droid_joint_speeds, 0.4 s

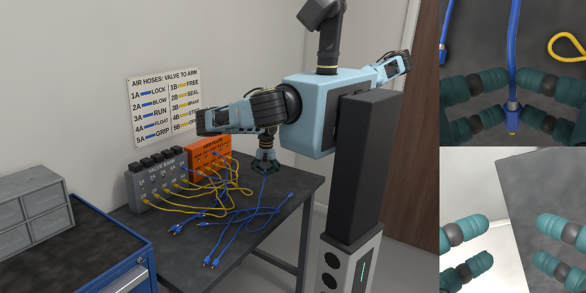R joints 32 107 -53 136 86 -65 -55, 299 -371 1033, 0 1 -100, 0 100 1, 34, tips 19 -25 110, 19 25 110, -19 25 110, -19 -25 109. L joints 71 9 -104 99 68 -77 -45, 330 -45 922, 0 0 -100, 76 65 0, 3, tips 19 9 110, 19 -10 109, -19 -14 108, -19 14 109. Torso joints 833. Base. Camera -510 862 1549, 73 -57 -37, -62 -78 -2

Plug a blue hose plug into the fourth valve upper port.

[0.00, 0.01, 0.00, 0.00, 0.01, 0.00, -0.01, 0.69, 0.000, 0.000, 0.000, 0.000, 0.000, 0.000, 0.000, 0.000, 0.000, 0.000, 0.000, 0.000, 0.17, 0.60, 0.20, 0.25, 0.20, -0.11, 0.71, 1.00, 0.000, 0.000, 0.000, 0.000, 0.000, 0.000, 0.000, 0.000, 0.000, 0.000, 0.000, 0.000, -0.002, 0.000, 0.000, 0.000]
